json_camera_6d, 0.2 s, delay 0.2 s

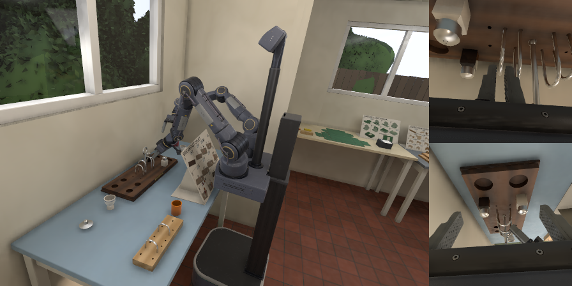R -309 -73 1534, -27 94 -21, 95 21 -24, 107. L -362 79 1330, -67 59 44, -31 32 -90, 11. Base. Camera 721, 11 -92 -37
{"right": {"position": [-0.309, -0.073, 1.534], "rotation": [0.183, 0.263, 0.947, 0.947, 0.213, -0.242], "gripper": 0.107}, "left": {"position": [-0.362, 0.079, 1.330], "rotation": [0.673, 0.738, 0.035, -0.307, 0.323, -0.895], "gripper": 0.011}, "base": [0.000, 0.000, 0.000]}

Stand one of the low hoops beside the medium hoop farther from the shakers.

{"right": {"position": [-0.309, -0.073, 1.534], "rotation": [0.182, 0.263, 0.947, 0.947, 0.214, -0.242], "gripper": 0.107}, "left": {"position": [-0.348, 0.066, 1.304], "rotation": [0.677, 0.735, 0.041, -0.298, 0.325, -0.898], "gripper": 0.014}, "base": [0.000, 0.000, 0.000]}
